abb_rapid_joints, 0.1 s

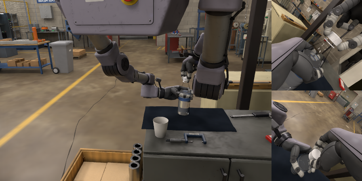R joints 17 -4 91 -160 78 149, 536 -55 201, -3 8 -100, 83 56 2, 28, tips 15 25 124, 22 68 125, 5 68 125, -12 43 56, -28 40 51. L joints 26 -9 42 87 -59 -26, 526 -82 116, -22 -96 -15, -97 22 -1, 23, tips 16 -27 121, 22 -68 124, 5 -62 124, -13 -70 121, -35 -81 109. Torso joints 798. Base. Camera -510 -259 515, 85 40 -34, 42 -91 -3
T_ROB_R: MoveAbsJ [17.0,-3.8,91.2,-159.7,78.1,149.0], vmax, fine, tool0;
T_ROB_R: g_MoveTo 28.0;
T_ROB_R: Set_thumb [15.1,25.1,124.2];
T_ROB_R: Set_index [22.4,68.4,125.3];
T_ROB_R: Set_middle [5.0,67.7,125.2];
T_ROB_R: Set_ring [-11.7,42.5,56.3];
T_ROB_R: Set_little [-27.7,40.2,51.4];
T_ROB_L: MoveAbsJ [25.9,-8.6,42.4,87.0,-58.5,-26.2], vmax, fine, tool0;
T_ROB_L: g_MoveTo 22.7;
T_ROB_L: Set_thumb [16.0,-27.3,121.5];
T_ROB_L: Set_index [22.4,-68.5,123.9];
T_ROB_L: Set_middle [5.0,-61.7,123.7];
T_ROB_L: Set_ring [-12.8,-69.6,121.4];
T_ROB_L: Set_little [-35.1,-80.5,108.9];
Set_torso [797.6];
Set_base [0.0,0.0,0.0];

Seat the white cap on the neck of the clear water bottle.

T_ROB_R: MoveAbsJ [21.4,-1.6,83.5,-150.1,82.5,133.5], vmax, fine, tool0;
T_ROB_R: g_MoveTo 36.5;
T_ROB_R: Set_thumb [15.1,20.1,124.2];
T_ROB_R: Set_index [23.4,74.4,125.3];
T_ROB_R: Set_middle [5.0,74.7,125.2];
T_ROB_R: Set_ring [-11.7,42.5,57.3];
T_ROB_R: Set_little [-27.8,40.2,52.3];
T_ROB_L: MoveAbsJ [25.9,-8.6,42.3,86.9,-58.5,-26.1], vmax, fine, tool0;
T_ROB_L: g_MoveTo 8.0;
T_ROB_L: Set_thumb [18.6,-59.7,110.4];
T_ROB_L: Set_index [20.5,-47.1,118.1];
T_ROB_L: Set_middle [5.0,-55.1,121.3];
T_ROB_L: Set_ring [-12.8,-65.0,120.3];
T_ROB_L: Set_little [-34.0,-76.9,109.0];
Set_base [0.1,-0.1,0.0];
